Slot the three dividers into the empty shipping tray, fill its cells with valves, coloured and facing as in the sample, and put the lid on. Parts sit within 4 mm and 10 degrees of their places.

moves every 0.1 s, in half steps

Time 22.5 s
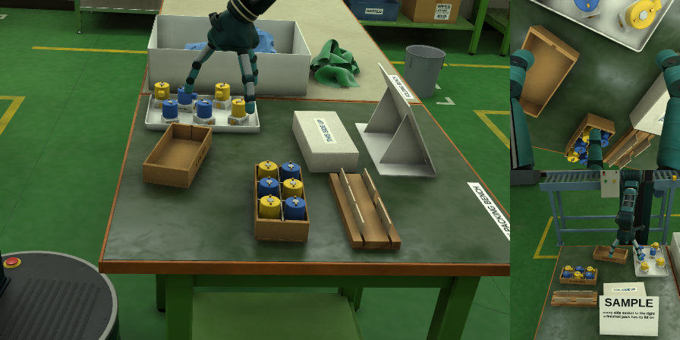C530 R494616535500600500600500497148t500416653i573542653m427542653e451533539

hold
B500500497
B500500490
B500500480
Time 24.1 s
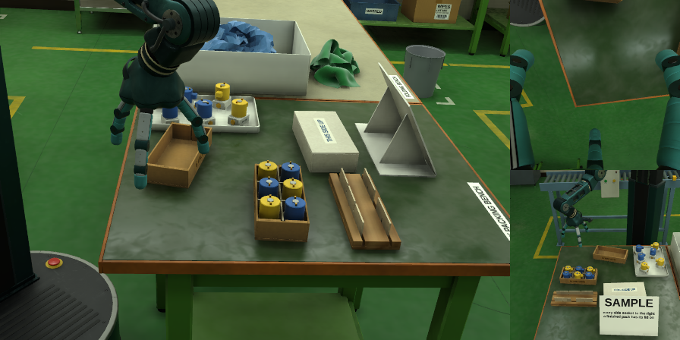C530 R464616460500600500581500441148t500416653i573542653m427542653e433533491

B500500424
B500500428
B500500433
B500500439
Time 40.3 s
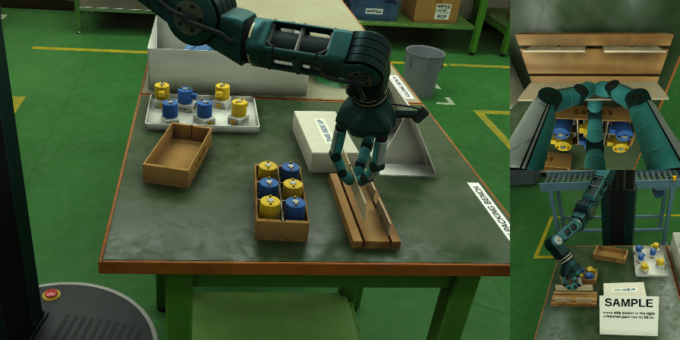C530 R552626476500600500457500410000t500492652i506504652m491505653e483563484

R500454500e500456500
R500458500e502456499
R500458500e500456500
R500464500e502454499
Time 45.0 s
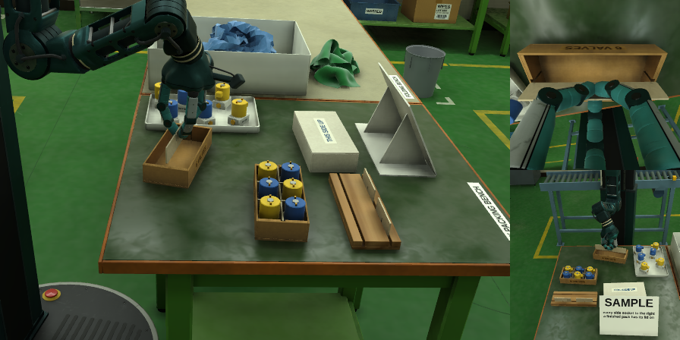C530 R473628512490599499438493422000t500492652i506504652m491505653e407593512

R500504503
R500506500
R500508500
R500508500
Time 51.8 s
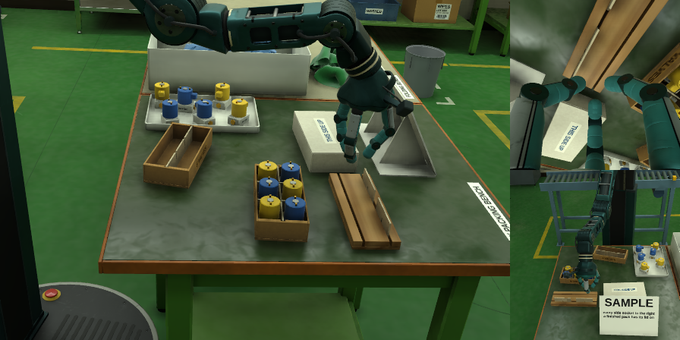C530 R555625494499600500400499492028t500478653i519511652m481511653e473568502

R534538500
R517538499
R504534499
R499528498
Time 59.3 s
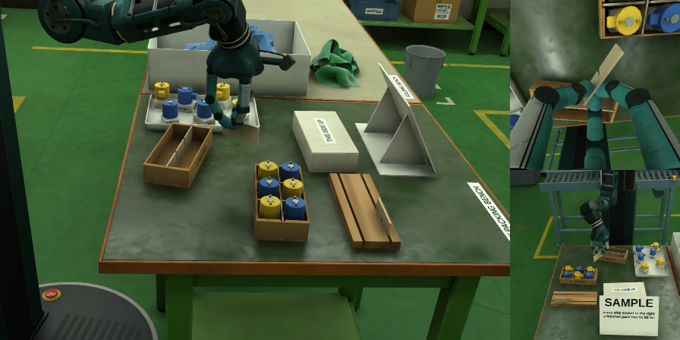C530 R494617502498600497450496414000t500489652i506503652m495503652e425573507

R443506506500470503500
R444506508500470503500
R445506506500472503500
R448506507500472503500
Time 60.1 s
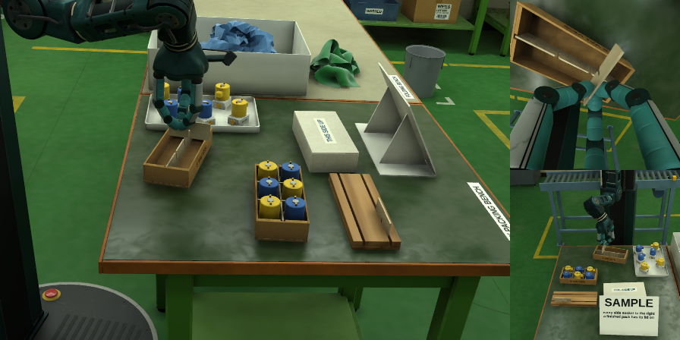C530 R471621505498600495485495401000t500489652i506503652m495503652e408574512

R467532504
R476528502
R484520503
R493510501
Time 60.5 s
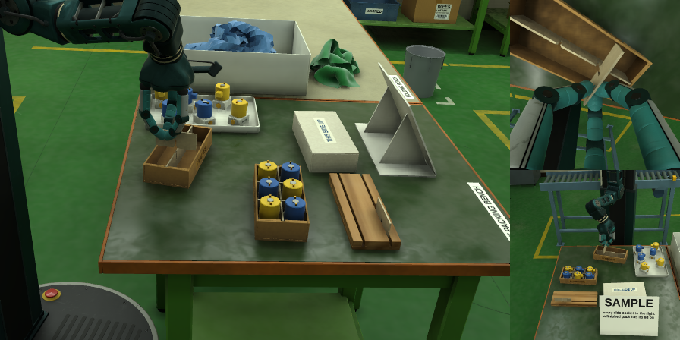C530 R465627505498600495486495401000t500489652i506503652m495503652e403574514

hold
R500500500
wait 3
R503502500
R503504500
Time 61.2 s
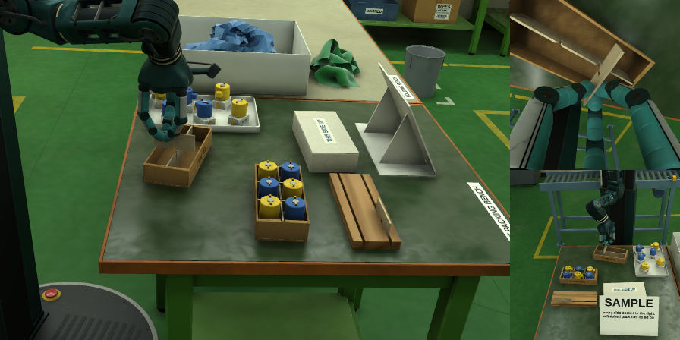C530 R465627505497600495486495401000t500489652i506503652m495503652e403574514

R503504500
R503506500
R502508499
R500508500
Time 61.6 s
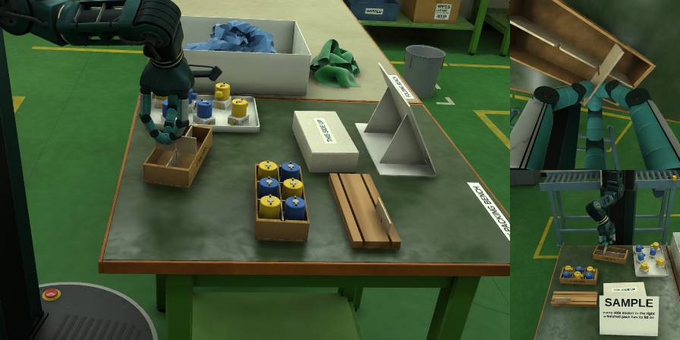C530 R466629505497600495486495401000t500489652i506503652m495503652e403574514

R500506500
R500506500
R499508498
R500508500
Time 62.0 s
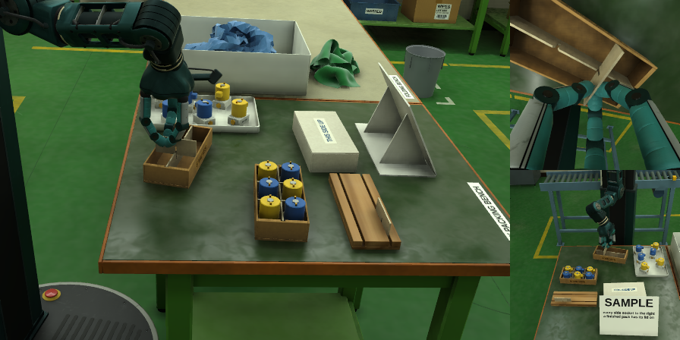C530 R466630505497600495486495401000t500489652i506503652m495503652e403574514

R500508500
R500508500
R500508500
R501508502
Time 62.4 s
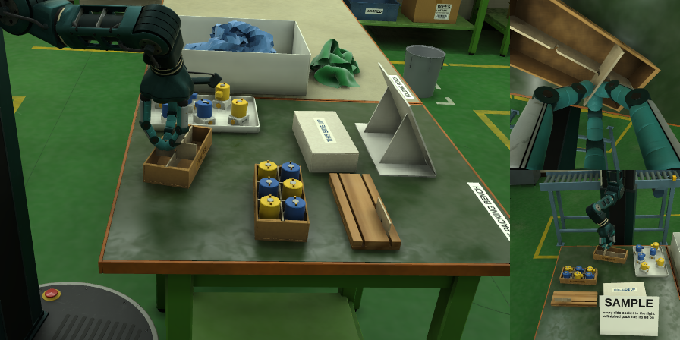C530 R466632505497600495485495401000t500489652i506503652m495503652e403574514

R501510502
R500508500
R499506498
R499506498
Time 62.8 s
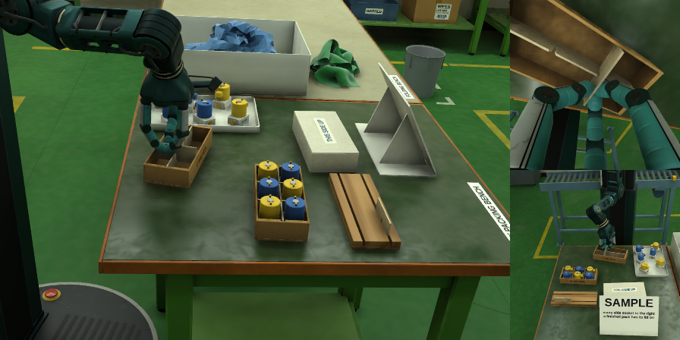C530 R466634505498600495486495401000t500489652i506503652m495503652e403574514

hold
hold
hold
Rt500508496i490494494m511494493
Rt500501500i499500500m501500500
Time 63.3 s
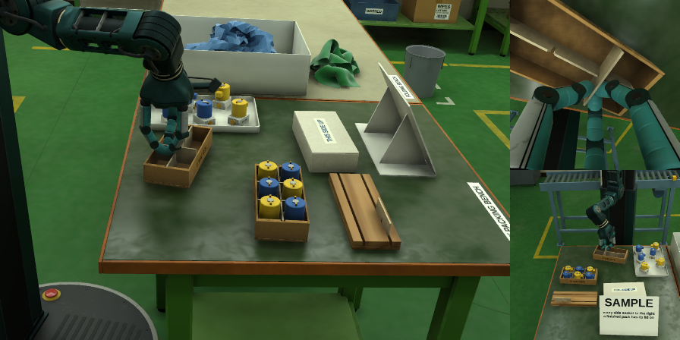C530 R466634505497600495486495401000t500489652i506504652m494503652e403574514

Rt500499500i501500500m499500500
Rt500499500i501501500m499501500
Rt500498499i502501499m499501499
hold
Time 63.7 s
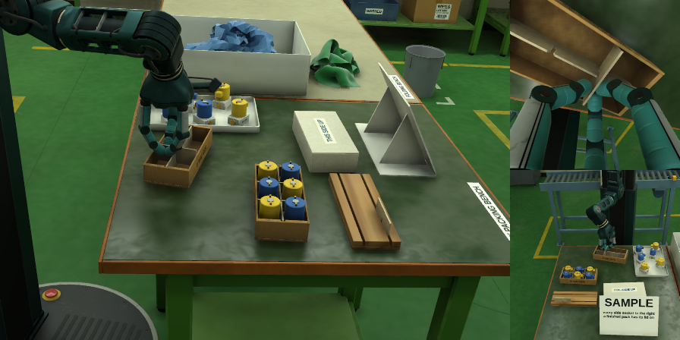C530 R466634505497600495486495401005t500486652i508505652m492504652e403574514

hold
hold
Rt500501500i502501500m496502500
hold
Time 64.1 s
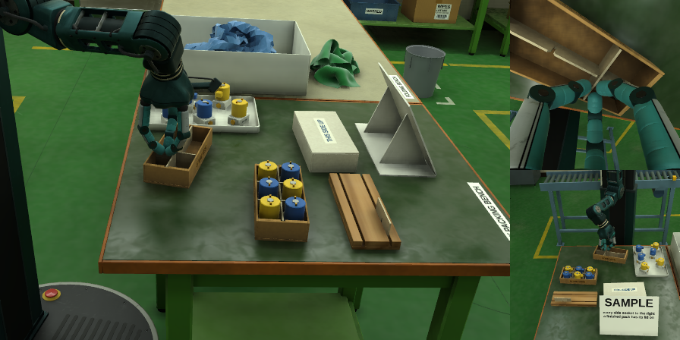C530 R466634505497600495486495401007t500486652i510506651m491505652e403574514

Ri502501501
hold
hold
hold
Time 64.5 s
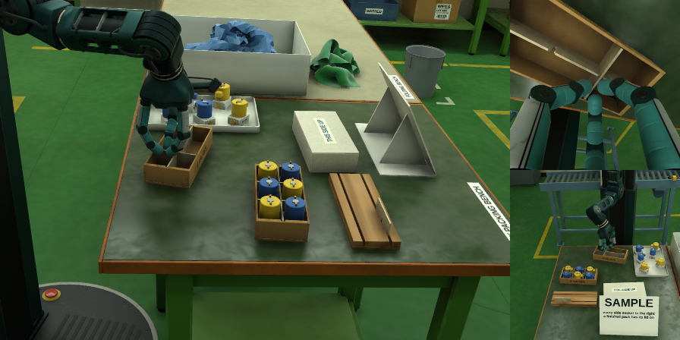C530 R466634505497600495486495401010t500487652i511506652m489507652e403574514

R500490500
R501478502
R500470500502502499500i501500500
R503464497502506499500t500497501i502501500m498501501
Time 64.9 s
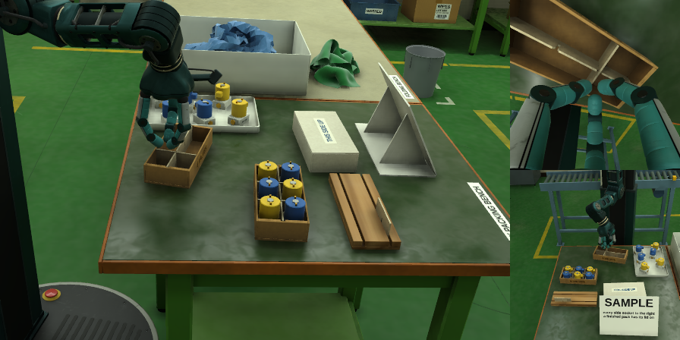C530 R466629505498600496484496401010t500487652i512507652m488507652e403574514

R522460492503516500500i502501500
R544460484503522497500t500497500i503502500m497502500
R560464479505524496500t500498500i503502500m497502500
R568470475505526496500
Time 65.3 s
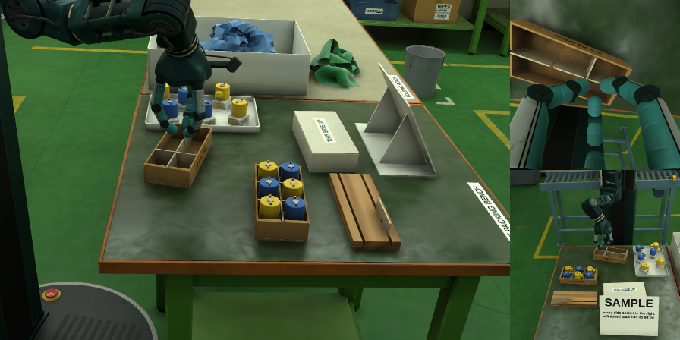C530 R476621502499600499469499405017t500483652i515508652m485508652e409574512

R568476475503526497500t500498500i502501500m498501500
R563478476502524499500
R559478477500524500500
R558478476500524500500
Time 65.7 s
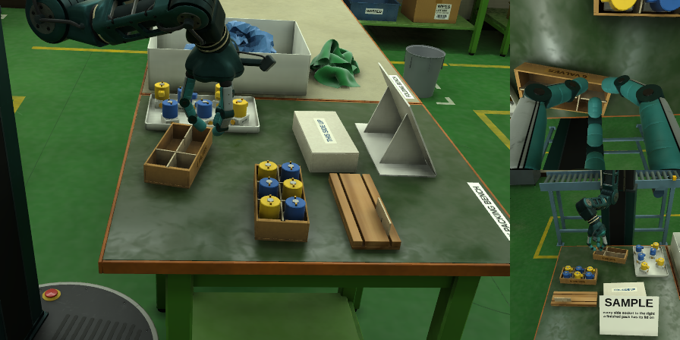C530 R489616497499600500451500413020t500481652i516509652m484509652e421574507

R560480476500524500500
R562482475499526498500t500499500i501501500m499501500
R560482476499526498500
R559482480499524498500
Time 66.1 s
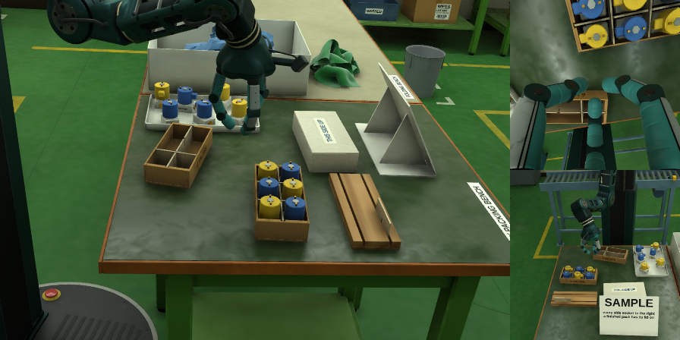C530 R503612491499600500436500423022t500481652i517510652m483510652e431572503

R560482479500524500500
R562484477502524499500t500499500
R562486475499524498500
R560486476499524498500i501500500m499500500
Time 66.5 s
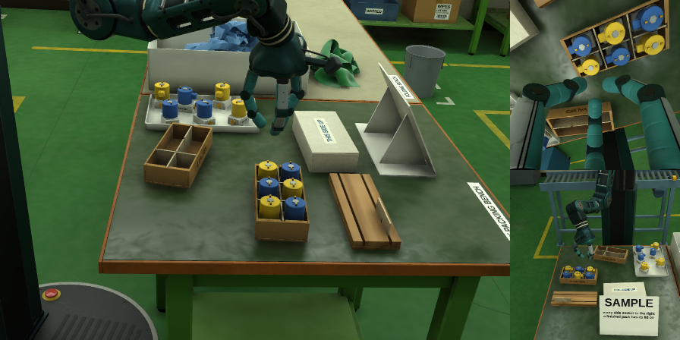C530 R516609486499600500423499436023t500480652i517510652m483510652e442569499

R562486475499526498500
R563486476499526498500
R565486478500524500500
R565490478500524500500t500499500i501500500m499500500
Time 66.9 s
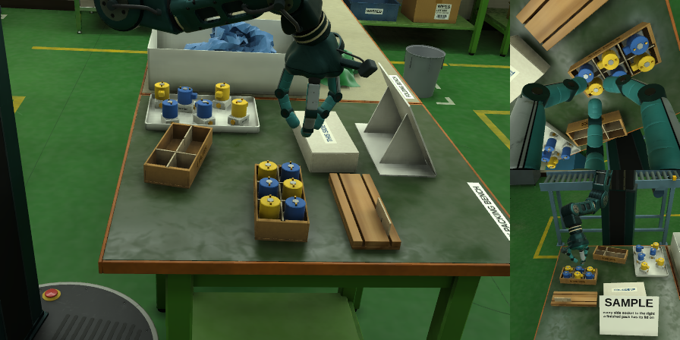C530 R530606481499600500412499452024t500480652i518510652m482510653e453563495

R565492478499524498500
R566494479499524498500
R565494478500524497500
R565494475500524497500t500499500i501500500m499501500
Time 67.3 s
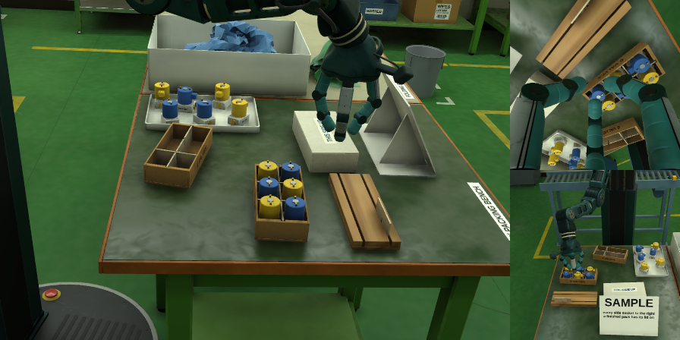C530 R544605476499600501405500469026t500479652i518511652m482511653e464555493

R566494473499526498500
R568496472499524498500
R559496474499520498500
R547496479499518498500
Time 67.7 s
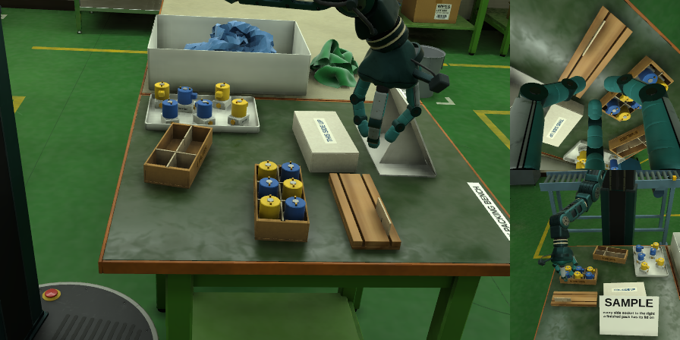C530 R558604471499600500401499485027t500478652i519511652m481511653e477542489

R537498485499514498500
R526498491499510498500
R515498496
hold
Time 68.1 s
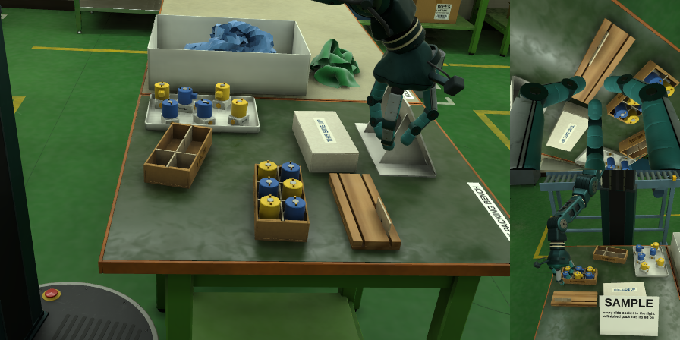C530 R562604469500600500400500492027t500478652i519511652m481511653e484531488

hold
hold
R497504500
R497514500e497518500
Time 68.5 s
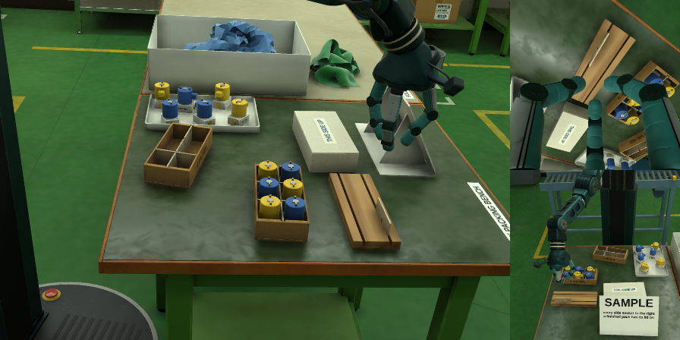C530 R562605469500600500400500491027t500478652i519511652m481511653e483532488

R500528500e497532500
R500540500e500540500
R502550499e504532499
R502550499e506532498
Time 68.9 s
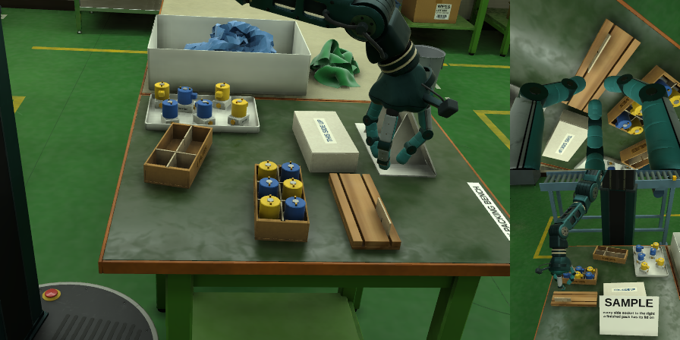C530 R562614469500600500400500492027t500478652i519511652m481511653e484538487

R500546500e502538499
R500540500e500540500
R500536500e500540500
R501536502e500542500
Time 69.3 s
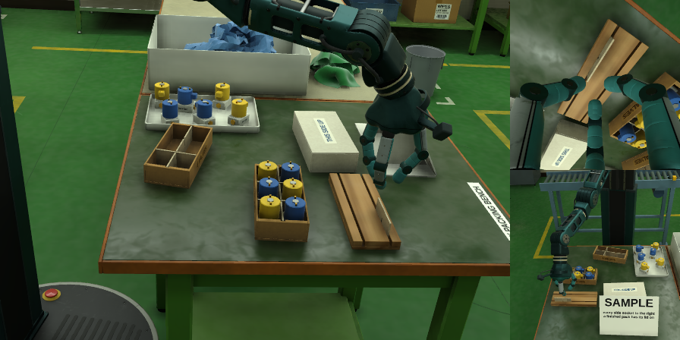C530 R562623469500600500400500492027t500478652i519511652m481511653e484547487

R500540500e500542500
R500542500e500540500
R500540500e500540500
R500538500e500540500
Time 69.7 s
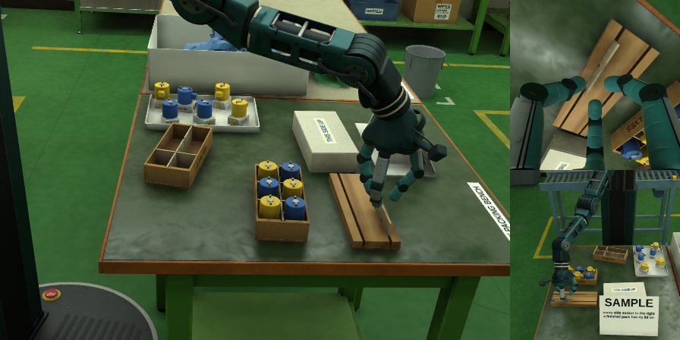C530 R562632469500600500400500492027t500478652i519511652m481511653e484556487

R500536500e500542500
R500528500e496550501
Re496534501
R500502500
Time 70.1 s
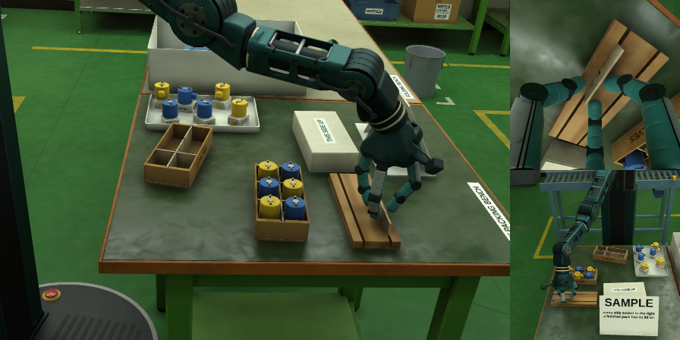C530 R562636469500600500400500491027t500478652i519511652m481511653e483565488

hold
hold
hold
R499502498t500501500i499499500m502499500
R497500497t500503499i496498498m504498498
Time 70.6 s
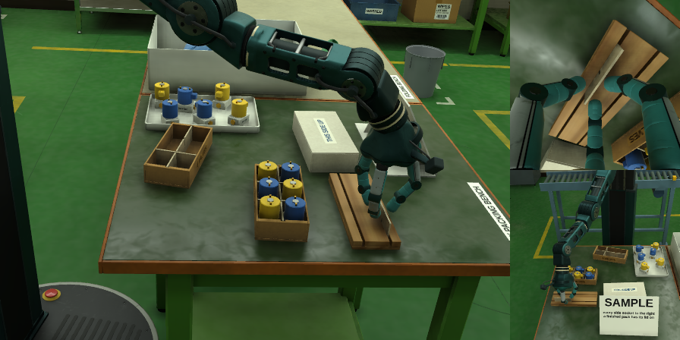C530 R562636469500600500400500491027t500478652i519511652m481511653e483564488

Rt500507497i490494495m510494495
Rt500504500i497498500m503498500
hold
Rt500501502i501500503m499500503
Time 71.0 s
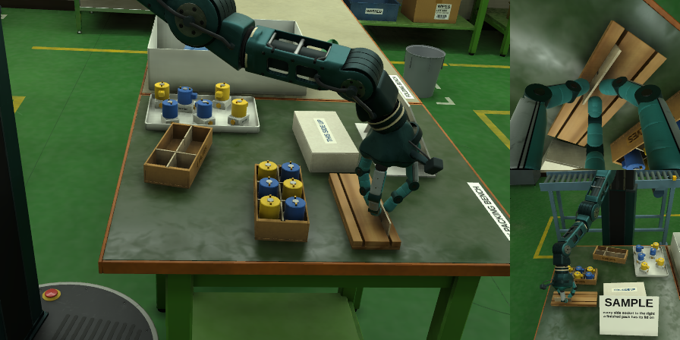C530 R562636469500600500400500492016t500483652i514508651m486508651e483565487

Rt500503501i498499501m502499501
Rt500504500i496498500m504498500
Rt500505500i496497500m505497500
Rt500505500i496498500m504497500
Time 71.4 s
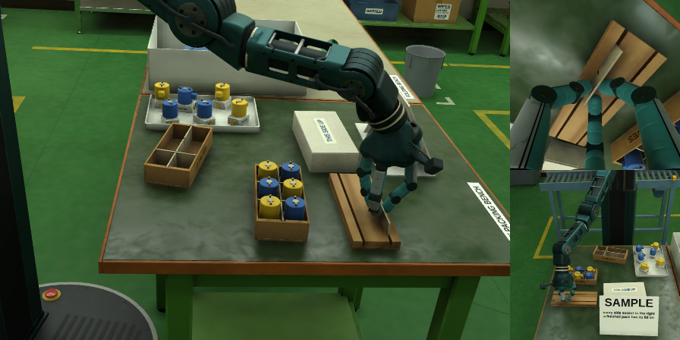C530 R562636469500600500400500491009t500487652i511506652m489506653e483565487

Rt500505500i496498500m505497500
Rt500500499i495497500m501499500
Rt500499499i495497499
R500502500t500505498i496498497m505497497
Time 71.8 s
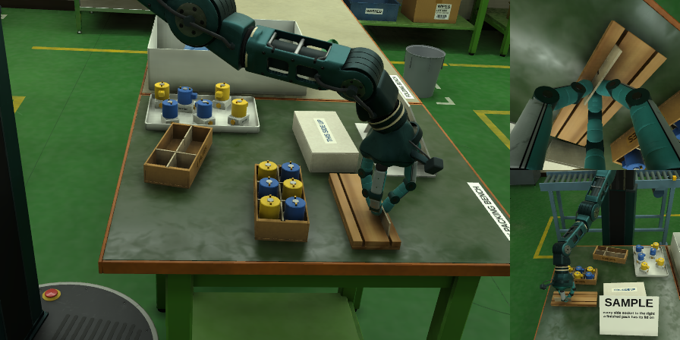C530 R562636469500600500400500491004t500487653i508504653m491505653e483565487

Rt500512495i491495494m512493493
Rt500517492i486491490m518490489
Rt500517491i483490488m518489488
Ri483490488
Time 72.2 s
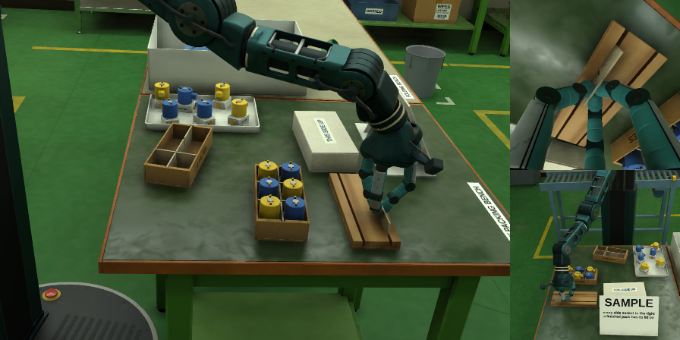C530 R562636469500600500400500491000t500490653i506504652m494504652e483565487

hold
hold
R500496500
R500486500e500488500
R500470500i484490489m516489488e500472500
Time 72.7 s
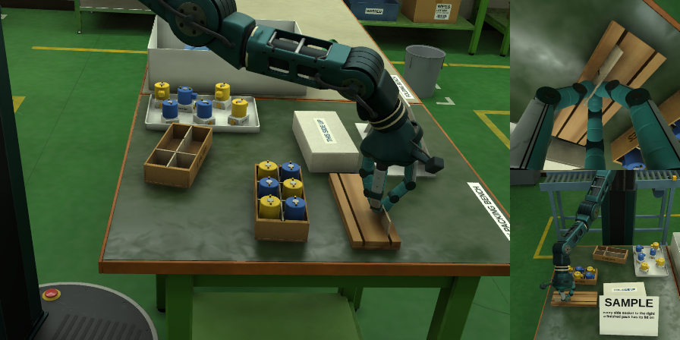C530 R562635469500600500400500492000t500490652i506504652m494504652e483564487

R500456500i484489489m516489488e497466500
R497452500i485489489m516489488e496468501
R497454500i485489489m516489488e497464500
R500456500i485489489m516489488e500458500
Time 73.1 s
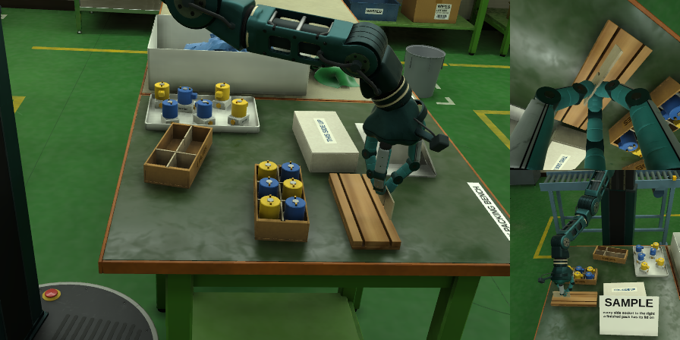C530 R562625469500600500400500492000t500490652i506504652m494504652e482556488

R500460500i485489489m516489488e500458500
R500462500i485489489m516488488e500458500
R500460500i485489489m516488488e500458500
R500458500i485489489m516488488e500458500
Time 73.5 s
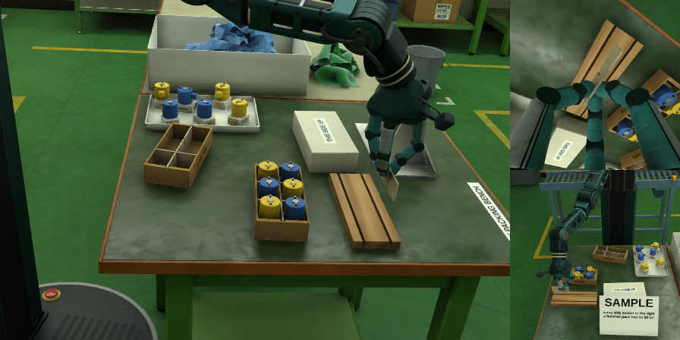C530 R562616469500600500400500492000t500490652i506504652m494504652e482547488

R500458500i485489489m516488488e500458500
R500464500i485488489m516488488e502456499
R500476500i486488489m516488488e504456499
Ri486488489m515488488
